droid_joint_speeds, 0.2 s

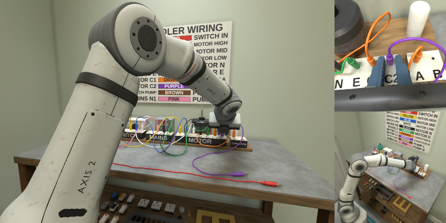R joints 32 19 94 48 30 -63, 672 -285 66, 76 -4 -64, -5 -100 0, 17. Torso joints 200. Camera -55 -208 248, 97 22 -14, 22 -97 0

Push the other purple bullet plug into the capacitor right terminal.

[0.00, -0.01, 0.00, 0.00, 0.00, 0.00, 0.78, 0.000]
